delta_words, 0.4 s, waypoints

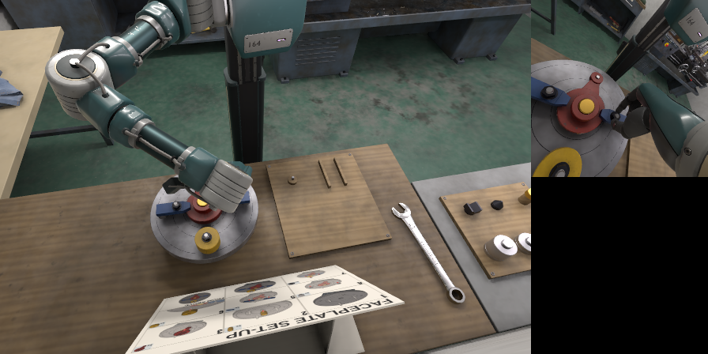R -74 626 390, 0 100 0, -2 0 100, 4, tips 15 33 124, 15 62 125, 7 43 69, -10 41 61, -21 40 54. Base. Camera 734, 2 82 58, 100 -2 0

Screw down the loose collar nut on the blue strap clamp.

R left 1 away 1 cw 47 close 4t501507498i501493498m500501497r499501497l500500498 B500500500
